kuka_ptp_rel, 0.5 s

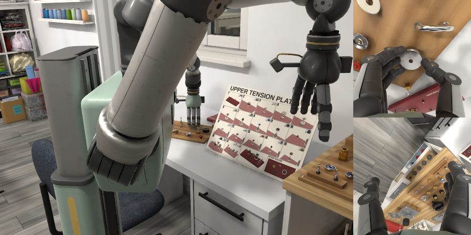R joints 155 18 -123 94 -84 59 60, 467 -131 376, 0 0 -100, 0 100 0, 126, tips 0 -75 145, 23 74 147, 0 74 147, -23 74 147. L joints 9 134 -74 107 -23 28 4, 156 691 42, 0 0 -100, -6 100 0, 38, tips 0 26 144, 23 -21 145, 0 -30 147, -23 -21 145. Torso joints 566. Base. Camera 261 -788 629, -12 93 -35, 99 11 -4

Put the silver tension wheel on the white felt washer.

R: PTP_REL {A1 -0.02, A2 -0.06, A3 -0.02, A4 -0.07, A5 0.00, A6 0.02, A7 -0.03}
L: PTP_REL {A1 -0.04, A2 5.28, A3 2.70, A4 0.22, A5 -2.02, A6 5.36, A7 0.12}
L: GRIP(23.2)
